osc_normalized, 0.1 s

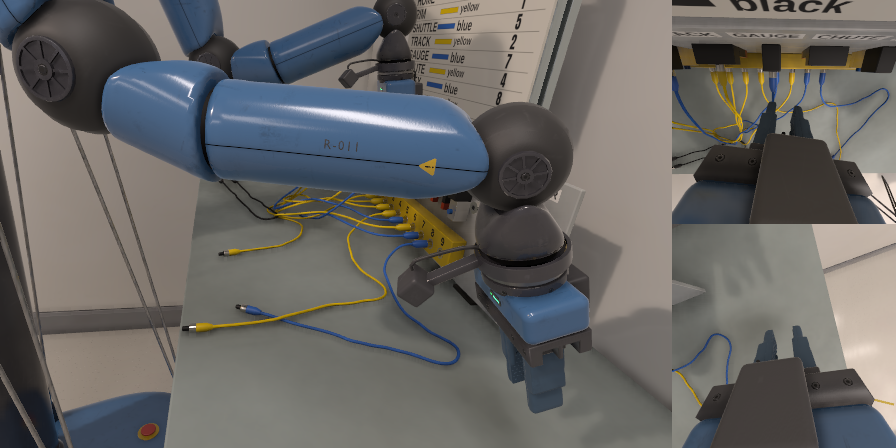R 649 -289 104, 38 4 -93, 11 -99 0, 25. L 571 185 215, 19 2 -98, 8 -100 -1, 23. Base. Camera 430 -582 362, 6 92 -38, 99 -1 12

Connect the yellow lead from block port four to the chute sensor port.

[0.002, 0.000, -0.005, 0.007, 0.002, -0.010, 0.46, -0.044, -0.059, -0.003, 0.004, -0.003, -0.117, 0.50, 0.000, 0.000, 0.000]
